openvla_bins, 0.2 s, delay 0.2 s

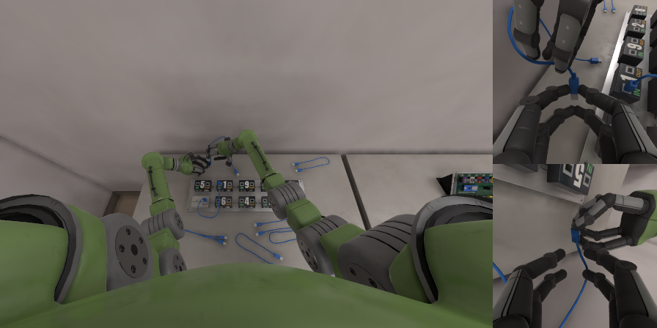R -177 -48 858, -74 22 63, -67 -14 -73, 27, tips 19 -21 147, 18 21 146, -18 20 146, -18 -21 147. L -218 14 869, 65 7 76, 39 82 -41, 8, tips 19 10 146, 18 -14 146, -18 -5 145, -18 4 145. Base. Head 0 60. Camera 847, 0 -49 -87

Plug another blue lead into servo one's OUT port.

128 128 128 128 128 128 53 128 128 128 128 128 128 128 128 128 128 128 128 128 128 128 128 128 128 0 128 128 128 128 128 128 128 128 128 128 128 128 128 128 128 128 128
